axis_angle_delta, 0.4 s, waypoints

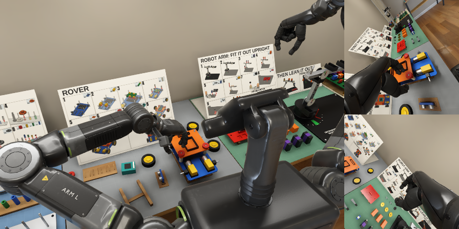R 461 -350 409, 0 0 -100, 91 42 0, 17, tips 15 24 124, 15 69 126, 6 44 74, -10 40 66, -21 40 59. L 386 63 128, 2 -9 -100, -30 95 -9, 39, tips 15 -20 124, 24 -74 125, 7 -74 126, -10 -40 66, -21 -39 59. Base. Camera -156 249 758, 73 -23 -64, -30 -95 0

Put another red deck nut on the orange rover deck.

right position: 0.0 0.0 0.0; gripper: 1.8; thumb: 0.0 0.0 0.1; index: 0.0 -0.1 0.0; middle: 0.0 0.0 0.0; ring: 0.0 0.0 0.0; little: 0.0 0.0 0.1
left position: 1.9 7.9 0.6; rotation: 0.17 0.09 0.98 28.5; gripper: 3.9; thumb: 0.0 0.0 0.0; index: 0.0 0.0 0.0; middle: 0.0 0.0 0.0; ring: 0.0 0.0 -0.1; little: 0.0 0.0 -0.1
base: 0.0 0.0 0.0
